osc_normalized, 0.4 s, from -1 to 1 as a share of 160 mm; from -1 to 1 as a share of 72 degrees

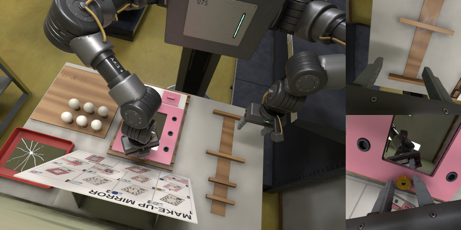R 557 -163 46, 0 0 -100, -50 86 0, 36. L 420 201 131, 0 0 -100, -5 -100 0, 74. Base. Camera 779 -81 767, -48 0 -88, -18 98 10

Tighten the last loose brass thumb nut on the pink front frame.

[-0.002, 0.001, -0.006, 0.001, -0.003, 0.651, 0.35, 0.000, 0.000, 0.000, 0.000, 0.000, 0.000, -0.35, 0.000, 0.000, 0.000]
